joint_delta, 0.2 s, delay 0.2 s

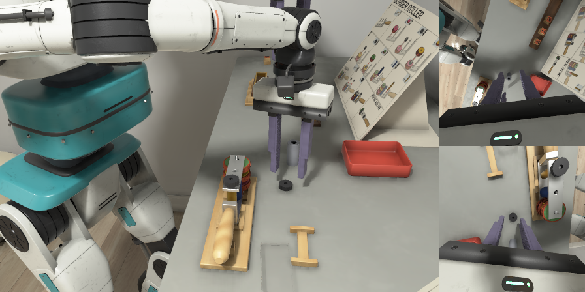R joints 97 -6 -105 68 -77 78 -21, 467 83 870, 0 -1 -100, -100 -5 0, 42. L joints 110 54 -87 111 -72 104 23, 399 240 1040, 0 0 -100, 60 80 0, 42. Torso joints 328. Base. Camera 665 -502 1272, -44 74 -50, 87 49 -4

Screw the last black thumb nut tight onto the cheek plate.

R488503491509490485509500 B500500500
